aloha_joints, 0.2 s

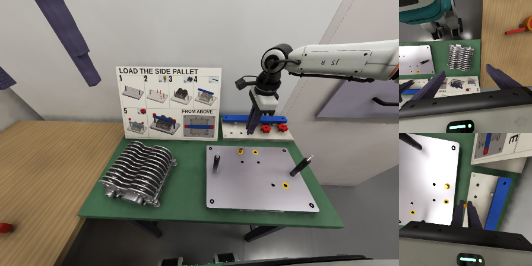R joints 111 39 -116 87 -73 79 -41, 522 -237 86, 1 0 -100, 99 -11 1, 13. L joints 136 43 -94 91 127 -115 56, 380 224 368, 0 0 -100, 0 100 0, 128. Torso joints 329. Base. Head -4 46. Camera 150 -6 460, 70 -5 -72, -7 -100 0
[2.378, 0.743, -1.637, 1.593, 2.215, -2.013, 0.982, 1.00, 1.940, 0.680, -2.027, 1.520, -1.280, 1.371, -0.716, 0.10, 0.329, 0.000, 0.000, 0.000, -0.071, 0.800]

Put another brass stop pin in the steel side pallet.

[2.377, 0.744, -1.638, 1.596, 2.214, -2.011, 0.983, 1.00, 1.997, 0.783, -2.071, 1.715, -1.298, 1.349, -0.637, 0.00, 0.330, 0.000, 0.000, 0.000, -0.071, 0.800]
